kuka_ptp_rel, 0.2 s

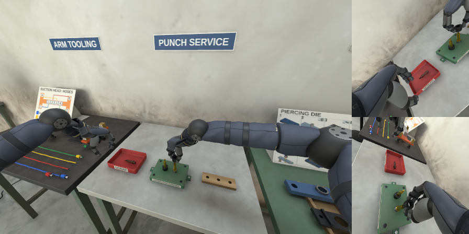R joints 100 22 -103 92 -100 48 -146, 572 34 117, 0 0 -100, 72 69 0, 19, tips 16 30 124, 21 65 125, 4 63 125, -13 60 122, -27 62 109. L joints 68 69 -53 102 80 -71 8, 556 341 164, 0 0 -100, -93 38 0, 40, tips 15 -19 124, 24 -74 125, 6 -75 126, -10 -40 66, -21 -39 60. Torso joints 656. Base. Camera 141 6 547, 89 5 -46, 6 -100 0

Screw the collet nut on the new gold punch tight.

R: PTP_REL {A1 -0.97, A2 -0.03, A3 -0.61, A4 0.21, A5 -1.48, A6 -0.82, A7 0.83}
R: GRIP(3.8)
L: GRIP(39.6)
